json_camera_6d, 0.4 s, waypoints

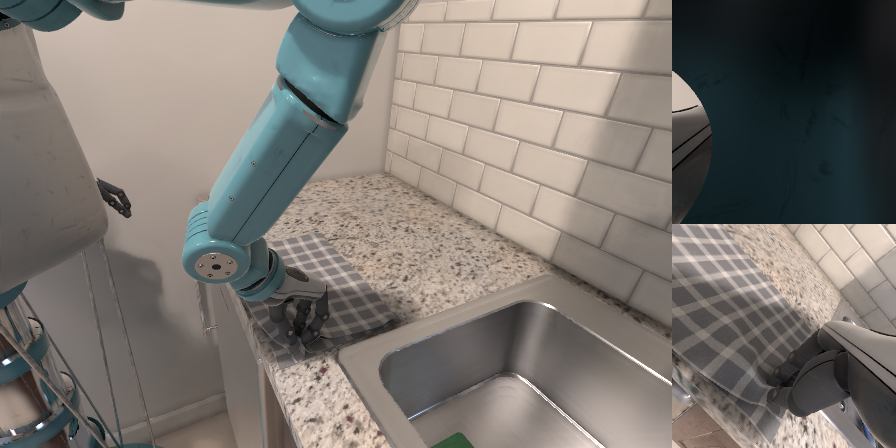R -56 162 536, -4 89 45, 81 -23 53, 0, tips 13 36 124, 22 49 125, 5 52 124. L -500 -5 752, 10 84 54, -84 36 -41, 96, tips 15 12 123, 21 -106 124, 4 -106 125. Camera 1324, 5 -89 -46
{"right": {"position": [-0.056, 0.162, 0.536], "rotation": [-0.581, -0.390, 0.715, 0.813, -0.232, 0.534], "gripper": 0.000, "thumb": [0.013, 0.036, 0.124], "index": [0.022, 0.049, 0.125], "middle": [0.005, 0.052, 0.124]}, "left": {"position": [-0.500, -0.005, 0.752], "rotation": [0.536, 0.408, -0.739, -0.838, 0.364, -0.407], "gripper": 0.096, "thumb": [0.015, 0.012, 0.123], "index": [0.021, -0.106, 0.124], "middle": [0.004, -0.106, 0.125]}}

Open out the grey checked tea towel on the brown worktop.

{"right": {"position": [-0.056, 0.162, 0.537], "rotation": [-0.581, -0.390, 0.715, 0.813, -0.231, 0.535], "gripper": 0.016, "thumb": [0.015, 0.025, 0.124], "index": [0.022, 0.069, 0.126], "middle": [0.004, 0.070, 0.125]}, "left": {"position": [-0.500, -0.005, 0.752], "rotation": [0.536, 0.408, -0.739, -0.838, 0.364, -0.407], "gripper": 0.096, "thumb": [0.015, 0.012, 0.123], "index": [0.021, -0.106, 0.124], "middle": [0.004, -0.106, 0.125]}}
